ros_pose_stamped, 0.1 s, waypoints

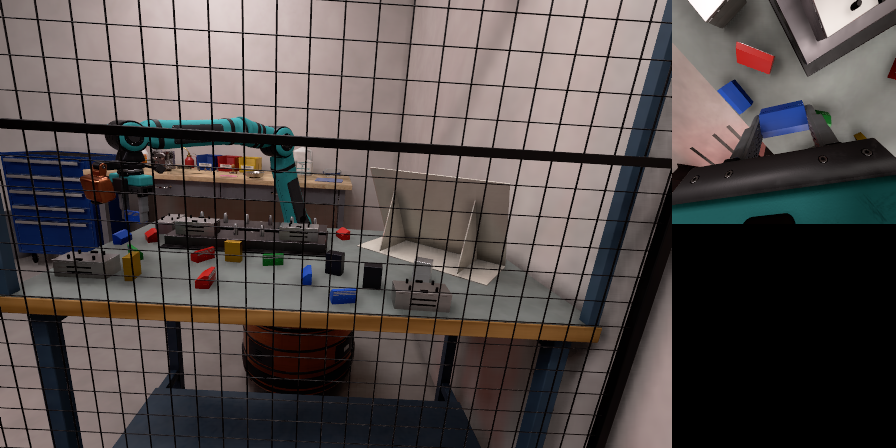R 557 -547 98, 0 0 -100, 49 87 0, 56. Base. Camera 1563 -170 346, -95 20 -25, 19 98 6
pose: {position: {x: 0.5573, y: -0.5475, z: 0.0981}, orientation: {x: -0.255, y: -0.967, z: 0.002, w: 0.001}}
gripper: {position: 0.0557}
base: {forward: 0.0000, left: 0.0000, turn_left: 0.000}

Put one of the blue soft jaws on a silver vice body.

pose: {position: {x: 0.5413, y: -0.5095, z: 0.1142}, orientation: {x: 0.046, y: -0.999, z: -0.001, w: 0.001}}
gripper: {position: 0.0457}
base: {forward: 0.0001, left: -0.0001, turn_left: 0.001}
